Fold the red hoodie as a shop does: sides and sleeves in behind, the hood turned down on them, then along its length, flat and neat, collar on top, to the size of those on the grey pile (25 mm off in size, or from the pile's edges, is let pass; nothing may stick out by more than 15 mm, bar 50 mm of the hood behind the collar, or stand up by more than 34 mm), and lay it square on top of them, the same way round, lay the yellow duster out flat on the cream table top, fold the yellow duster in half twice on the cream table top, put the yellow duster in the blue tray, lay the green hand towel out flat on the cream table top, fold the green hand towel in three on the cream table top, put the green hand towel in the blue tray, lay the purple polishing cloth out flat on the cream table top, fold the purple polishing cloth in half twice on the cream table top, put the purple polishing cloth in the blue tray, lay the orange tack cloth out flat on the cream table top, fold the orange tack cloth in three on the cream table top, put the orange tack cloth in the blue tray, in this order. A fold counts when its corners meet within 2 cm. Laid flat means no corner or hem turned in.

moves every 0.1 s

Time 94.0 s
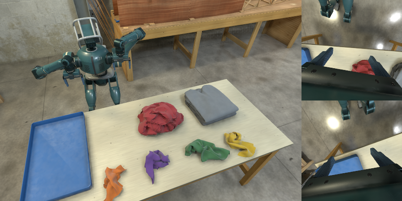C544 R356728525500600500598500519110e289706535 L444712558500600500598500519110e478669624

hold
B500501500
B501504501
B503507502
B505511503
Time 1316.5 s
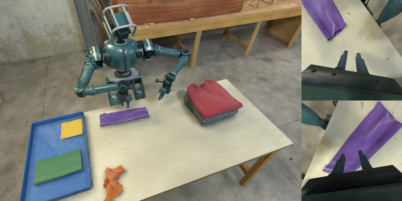C544 R452765503499600501593501464041e378715495 L521761521466594493547523585026e574701591

R526501501500483499500 L509501501505487508500
R527502501499483500500 L509501501505486507500
R527503499500483500500 L509501501505487507500
R527502499500483500500 L510500500505487507500
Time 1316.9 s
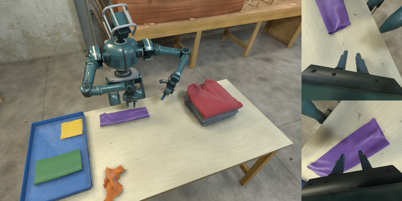C544 R464766503499600500599501490041e390714495 L526761522457590492525521595026e575700596

R527503501500484500500 L510500500505487507500
R527508503500486500500 L510500500505487508500
R528514504500488501500 L510500500505486508500
R529516504499489501500 L510500500505487507500
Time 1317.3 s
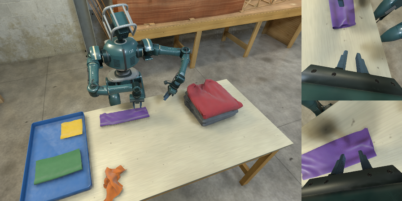C544 R476770504498600500599502512041e403715496 L530761521449585489503515599026e575701600

R531516504499489501500 L510500500505487507500
R531515504500489501500 L510499500505487507500
R528514504500490501500 L511499500505487507500
R517508503499494501500 L511499500505487508500
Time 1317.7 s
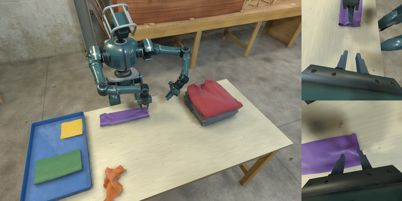C544 R490776506496600500596504528041e417716501 L535761522442580484481506598026e575701603

R506503501499498500500 L510499500505487507500
L506500500503492504500
hold
L500500500
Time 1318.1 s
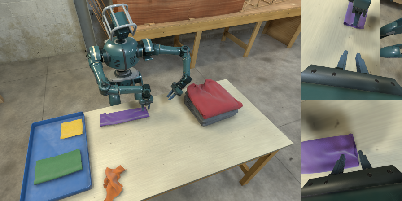C544 R491777506496600499595505530041e419716502 L538761522439577480469500595026e575701605

hold
R500500501500500500504
R500503503
R500506506501499500497
R501507507
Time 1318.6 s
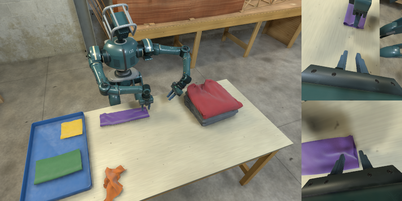C544 R491778507496600499595504531042e419717502 L538760522439577480469500595026e575701605

R501507507
R500509504
R499511501
R499508500
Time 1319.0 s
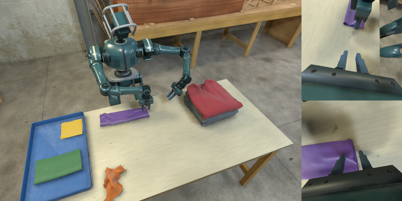C544 R491782509496600499595504531042e419719503 L538760522439577480469500595026e575701605

hold
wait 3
R500501500
R500503500
R500505500
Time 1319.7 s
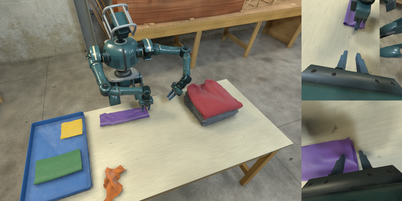C544 R491784509496600499595504531042e419720503 L538760522439577480469500595026e575701605

R500506500
R500506500
R500507500
hold
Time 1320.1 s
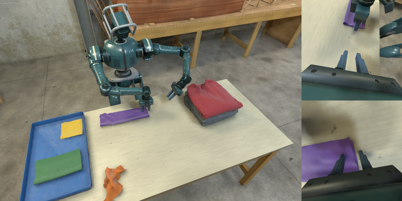C544 R491785509496600499595504531042e419720503 L538760522439577480469500595026e575701605

R500506500
hold
R500505500
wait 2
R500505500500500499500
hold
R499505500500500499496
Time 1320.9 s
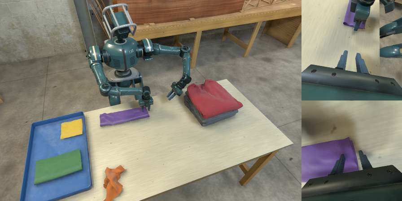C544 R491785509496600499595504531042e419720503 L538760522439577480469500595026e575701605

R498506500
R497506499501500500492
hold
R498505500500500500494
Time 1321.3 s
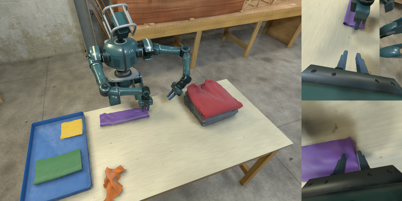C544 R490785509496600499595504531034e418720503 L538760522439577480469500595026e575701605

hold
R498505500500500500496
R497506499
R497506499500500501493
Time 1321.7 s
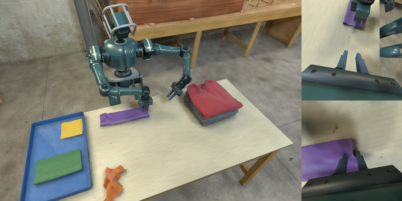C544 R490785509496600499595504531027e418720503 L538760522439577480469500595026e575701605

R496505499
R497505499500500501495
R497506499
R497506499500500501495
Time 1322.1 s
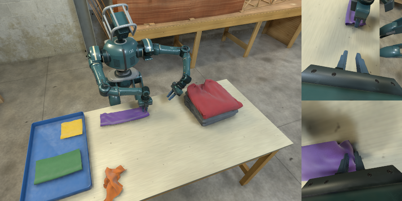C544 R489785508494600498595506531018e418720502 L538760522439577480469500595026e575701605

R496505499
hold
hold
R500500500
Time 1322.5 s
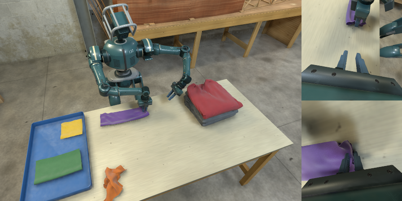C544 R488784508494600498595507531014e418720502 L538760522439577480469500595026e575701605

hold
R500501500500500500504
R500501500
hold
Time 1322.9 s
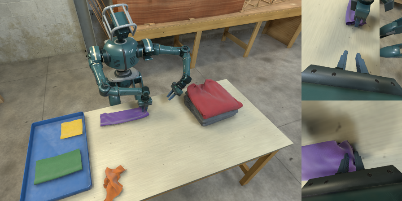C544 R488784508493600498595507531018e418720502 L538760522439577480469500595026e575701605

R500501500500500500496
hold
R500501500500500499515
R502501500
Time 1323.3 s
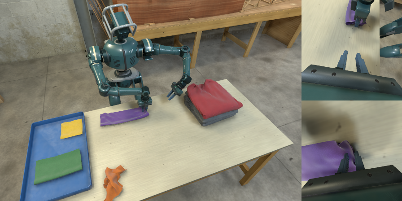C544 R488784508494600498595506531018e417720502 L538760522439577480469500595026e575701605

R503500501500500499500
R503500501500500498500
R503499501501500498513
R503499501
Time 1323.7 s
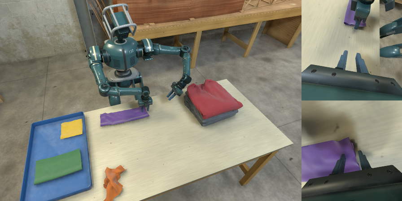C544 R490784509496600499595504530043e417720502 L538760522439577480469500595026e575701605

R504499501
R505499502
R504498501
R502494500
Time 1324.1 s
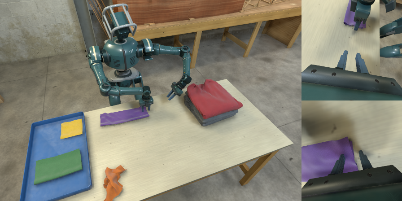C544 R491783509496600499595504531043e419719503 L538760522439577480469500595026e575701605

R501490500
R501489500
R501491500
hold
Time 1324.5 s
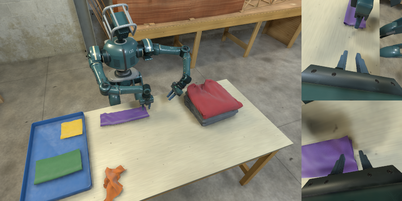C544 R492779509496600499595504531043e419717502 L538760522439577480469500595026e575701605

R500499500
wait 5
R499500501
hold
hold
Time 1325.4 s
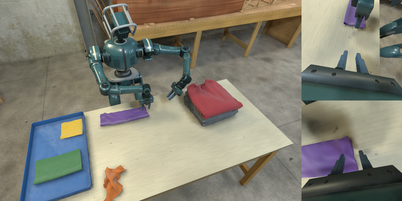C544 R492779510496600499595504531043e419717502 L538760522439577480469500595026e575701605

R500501500500501500512
R501500500500507499500
R501498500500513499500
R501497500500516499500
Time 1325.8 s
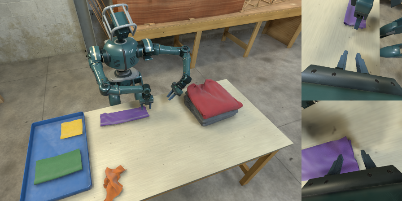C544 R492779510497600500598503521055e419718502 L538760522439577480469500595026e575701605

R501497499500516500500
R500497499500516500500
R500497500499516499500
R500498501499516499500
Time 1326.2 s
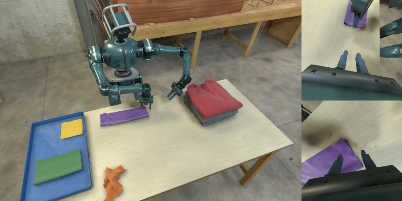C544 R492777509498600500600502496055e418718502 L538760522439577480469500595026e575701605

R501498501500516499500
R502498501500516499500
R501497500500516499500
R501497501500516499500
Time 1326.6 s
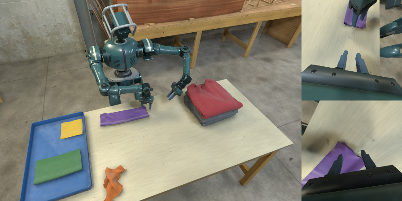C544 R493776510499600500596501471055e418718502 L538760522439577480469500595026e575701605

R501498500500516500500
R501497500500516500500
R501497500500516499512e499505502
R501499500500516499500
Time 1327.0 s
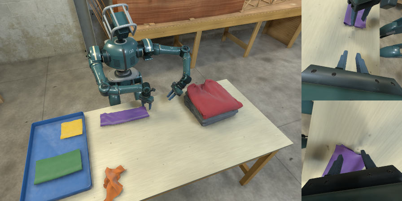C544 R493775510500600500585500448057e418720503 L538760522439577480469500595026e575701605

R501502500500516500500
R501502500499516500500
R501502500499516500500
R501502500500516500500
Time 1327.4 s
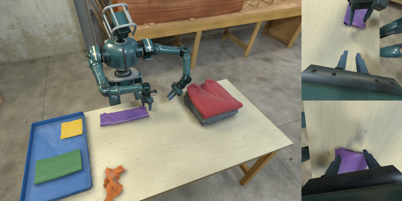C544 R493776510500600499570499428067e418721503 L538761522439577480469500595026e575700605

R501502500500516499500
R501503500500516499500
R500503500500516500500
R500502500500516500500
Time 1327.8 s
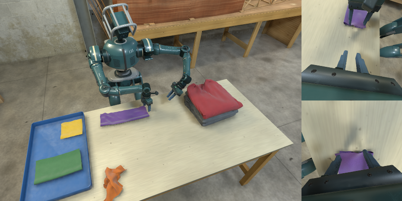C544 R494777510501600499549499413067e418723504 L538760522439577480469500595026e575700605

R501501499499516500500
R501501499499516500500
R501502500500516500500
R501502500500516500500
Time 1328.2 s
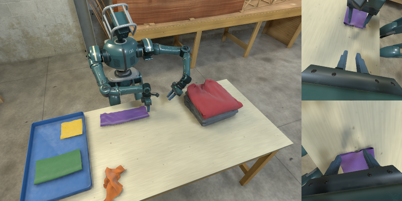C544 R494778509500600499526499403067e419724505 L538760522439577480469500595026e575700605

R500502500500515499500
R500501501500509499500
R500500500500503500500
hold
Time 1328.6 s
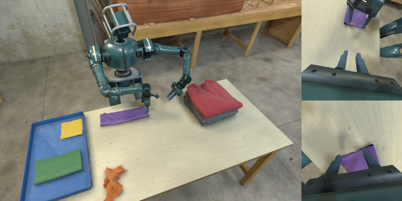C544 R494778510501600499512498401067e419725505 L538760522439577480469500595026e575700605

hold
R499506500
R498511501
R497513501
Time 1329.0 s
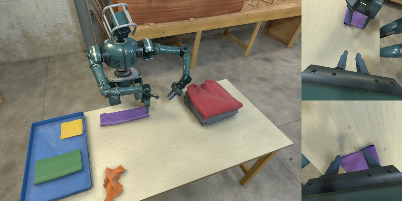C544 R494780510501600498512498401067e418726506 L538761522439577480469500595026e575700605

R498511500
R499507499
hold
R500500500
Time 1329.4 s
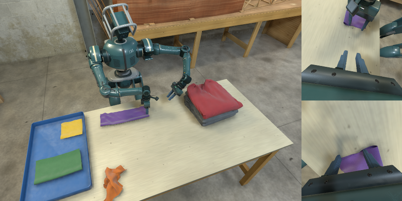C544 R493784510501600499512498401067e418727506 L538760522439577480469500595026e575700605

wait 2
R500501500
R500503500
R500504500
R500504500
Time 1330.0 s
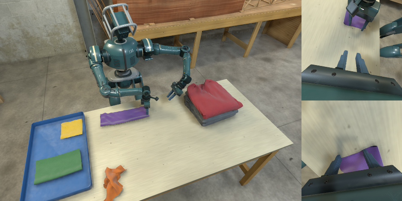C544 R493784510501600499512499401067e418728506 L538760522439577480469500595026e575700605

hold
hold
hold
R500503500499500500500
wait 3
R500503500500500500500
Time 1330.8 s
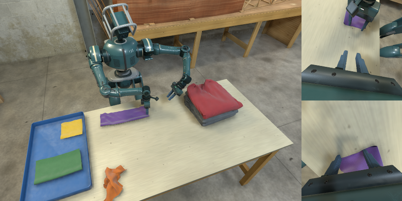C544 R493784510501600498512498401067e418728506 L538760522439577480469500595026e575700605

R501503501
R501503501500500500500
R501503500
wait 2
R500503500500500500504
